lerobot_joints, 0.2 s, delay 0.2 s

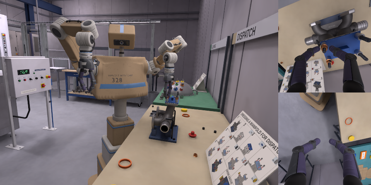R joints 152 29 -138 99 -73 48 114, 375 -320 353, 0 0 -100, 86 51 0, 24, tips 0 -20 145, 0 20 146. L joints 132 16 -117 100 -70 36 114, 385 171 279, 0 0 -100, -56 83 0, 25, tips 0 21 146, 0 -20 147. Torso joints 568. Base. Camera 1221 -461 523, -87 45 -22, 45 89 4
{"right_j1.pos": 151.9, "right_j2.pos": 29.3, "right_j3.pos": -138.0, "right_j4.pos": 98.8, "right_j5.pos": -73.5, "right_j6.pos": 48.1, "right_j7.pos": 113.6, "right_grip.pos": 19, "right_thumb_x.pos": 0.0, "right_thumb_y.pos": -20.2, "right_thumb_z.pos": 145.3, "right_index_x.pos": 0.0, "right_index_y.pos": 20.1, "right_index_z.pos": 146.3, "left_j1.pos": 131.7, "left_j2.pos": 16.1, "left_j3.pos": -116.6, "left_j4.pos": 99.5, "left_j5.pos": -70.1, "left_j6.pos": 36.3, "left_j7.pos": 114.3, "left_grip.pos": 20, "left_thumb_x.pos": 0.0, "left_thumb_y.pos": 20.8, "left_thumb_z.pos": 146.0, "left_index_x.pos": 0.0, "left_index_y.pos": -20.5, "left_index_z.pos": 146.6, "t1.pos": 568.0, "forward.pos": 0.0, "left.pos": 0.0, "turn_left.pos": 0.0}

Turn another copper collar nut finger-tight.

{"right_j1.pos": 151.9, "right_j2.pos": 29.3, "right_j3.pos": -138.0, "right_j4.pos": 98.8, "right_j5.pos": -73.5, "right_j6.pos": 48.1, "right_j7.pos": 113.6, "right_grip.pos": 19, "right_thumb_x.pos": 0.0, "right_thumb_y.pos": -20.2, "right_thumb_z.pos": 145.4, "right_index_x.pos": 0.0, "right_index_y.pos": 20.4, "right_index_z.pos": 146.3, "left_j1.pos": 131.5, "left_j2.pos": 16.3, "left_j3.pos": -116.3, "left_j4.pos": 99.4, "left_j5.pos": -70.3, "left_j6.pos": 36.2, "left_j7.pos": 131.1, "left_grip.pos": 8, "left_thumb_x.pos": 0.0, "left_thumb_y.pos": 12.3, "left_thumb_z.pos": 146.0, "left_index_x.pos": 0.0, "left_index_y.pos": -12.6, "left_index_z.pos": 146.7, "t1.pos": 567.6, "forward.pos": 0.0, "left.pos": -0.1, "turn_left.pos": 0.0}
